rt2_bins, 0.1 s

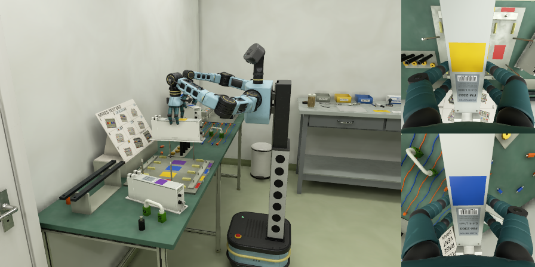R 554 -142 246, 0 0 -100, 74 67 0, 51, tips 19 -33 130, 19 34 131, -19 34 131, -19 -33 131. L 443 449 293, 0 0 -100, 0 100 0, 51, tips 19 32 130, 19 -35 131, -19 -35 131, -19 32 131. Base. Camera -107 1982 725, 25 -92 -30, -97 -26 -1

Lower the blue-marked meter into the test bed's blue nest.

0 128 128 128 128 128 128 173 128 128 128 128 128 128 128 128 128 128 128 128 130 134 118 128 128 128 172 128 128 128 128 128 128 128 128 128 128 128 128 128 128 128
